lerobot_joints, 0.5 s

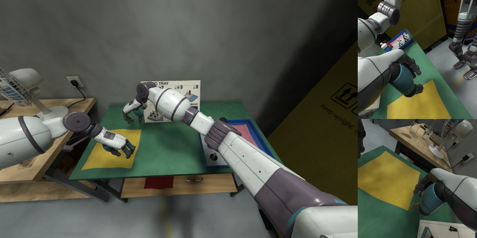R joints 73 2 -59 70 68 -70 -34, 713 256 108, 0 0 -100, 6 100 0, 30, tips 21 33 153, 34 83 155, 9 83 154. L joints 77 75 -81 119 108 -55 -63, 478 271 109, 0 -1 -100, 6 100 -1, 30, tips 21 -33 153, 33 -83 154, 9 -84 154. Torso joints 524. Base. Head -3 46. Camera 163 -4 680, 70 -3 -72, -5 -100 0
{"right_j1.pos": 73.2, "right_j2.pos": 2.2, "right_j3.pos": -59.4, "right_j4.pos": 69.8, "right_j5.pos": 68.4, "right_j6.pos": -70.2, "right_j7.pos": -34.2, "right_grip.pos": 25, "right_thumb_x.pos": 20.9, "right_thumb_y.pos": 32.9, "right_thumb_z.pos": 153.3, "right_index_x.pos": 33.7, "right_index_y.pos": 83.5, "right_index_z.pos": 155.0, "right_middle_x.pos": 8.8, "right_middle_y.pos": 83.5, "right_middle_z.pos": 154.4, "left_j1.pos": 76.7, "left_j2.pos": 75.0, "left_j3.pos": -80.8, "left_j4.pos": 118.6, "left_j5.pos": 107.6, "left_j6.pos": -54.8, "left_j7.pos": -62.8, "left_grip.pos": 26, "left_thumb_x.pos": 21.2, "left_thumb_y.pos": -32.5, "left_thumb_z.pos": 152.9, "left_index_x.pos": 33.4, "left_index_y.pos": -83.2, "left_index_z.pos": 154.5, "left_middle_x.pos": 9.1, "left_middle_y.pos": -83.6, "left_middle_z.pos": 154.5, "t1.pos": 524.1, "forward.pos": 0.0, "left.pos": 0.0, "turn_left.pos": 0.0, "pan.pos": -2.8, "tilt.pos": 45.8}

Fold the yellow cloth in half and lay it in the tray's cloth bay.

{"right_j1.pos": 80.1, "right_j2.pos": -6.5, "right_j3.pos": -72.5, "right_j4.pos": 55.5, "right_j5.pos": 77.0, "right_j6.pos": -58.6, "right_j7.pos": -34.0, "right_grip.pos": 25, "right_thumb_x.pos": 21.1, "right_thumb_y.pos": 32.2, "right_thumb_z.pos": 153.1, "right_index_x.pos": 33.7, "right_index_y.pos": 83.5, "right_index_z.pos": 154.9, "right_middle_x.pos": 9.0, "right_middle_y.pos": 83.8, "right_middle_z.pos": 154.3, "left_j1.pos": 75.3, "left_j2.pos": 80.1, "left_j3.pos": -82.7, "left_j4.pos": 111.1, "left_j5.pos": 115.2, "left_j6.pos": -56.6, "left_j7.pos": -78.2, "left_grip.pos": 26, "left_thumb_x.pos": 21.2, "left_thumb_y.pos": -32.5, "left_thumb_z.pos": 152.9, "left_index_x.pos": 33.3, "left_index_y.pos": -83.8, "left_index_z.pos": 154.5, "left_middle_x.pos": 9.0, "left_middle_y.pos": -84.1, "left_middle_z.pos": 154.2, "t1.pos": 524.0, "forward.pos": -0.1, "left.pos": 0.0, "turn_left.pos": 0.0, "pan.pos": -2.8, "tilt.pos": 45.8}
